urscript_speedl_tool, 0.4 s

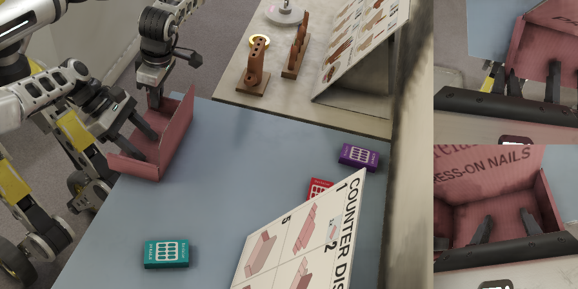R -134 736 681, 68 71 -22, -31 0 -95, 56. L -121 720 809, -7 100 3, -31 0 -95, 7. Base. Camera 753, 2 73 68, 100 -3 0

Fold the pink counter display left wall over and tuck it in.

speedl(in_tool([0.003, 0.000, -0.003, 0.00, 0.00, 0.00]), a=5) # right
rq_move(124) # right
speedl(in_tool([0.000, 0.000, 0.006, 0.00, 0.00, 0.00]), a=5) # left
rq_move(240) # left
set_base([0.000, 0.000, 0.000])
